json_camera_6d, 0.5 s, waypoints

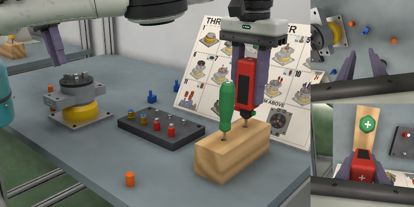R 201 -16 758, 3 93 37, -70 -24 67, 42. L -316 -138 1149, 27 96 12, -65 9 75, 36. Base. Camera 414, -3 -93 -37
{"right": {"position": [0.201, -0.016, 0.758], "rotation": [-0.711, 0.274, -0.647, -0.703, -0.242, 0.669], "gripper": 0.042}, "left": {"position": [-0.316, -0.138, 1.149], "rotation": [-0.710, 0.279, -0.647, -0.651, 0.092, 0.754], "gripper": 0.036}, "base": [0.000, 0.000, 0.000]}

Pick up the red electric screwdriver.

{"right": {"position": [0.200, -0.034, 0.751], "rotation": [-0.711, 0.274, -0.647, -0.702, -0.243, 0.669], "gripper": 0.032}, "left": {"position": [-0.315, -0.138, 1.149], "rotation": [-0.710, 0.279, -0.647, -0.650, 0.092, 0.754], "gripper": 0.036}, "base": [0.000, 0.000, 0.000]}
